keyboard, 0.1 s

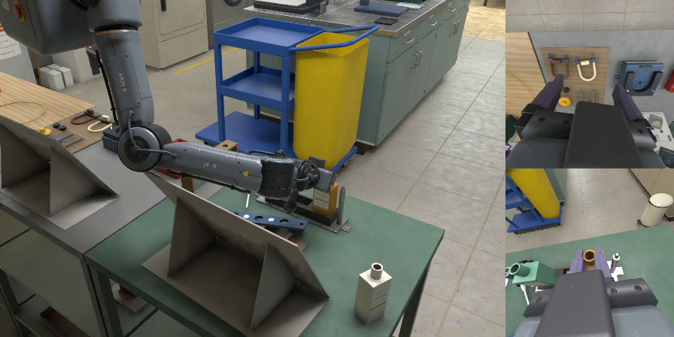R 187 641 983, 50 51 70, 81 0 -58, 21. L -561 574 1589, 0 100 0, 69 0 -73, 94. Base. Camera 782, -1 53 85, 100 1 0

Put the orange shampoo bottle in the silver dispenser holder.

R> z19
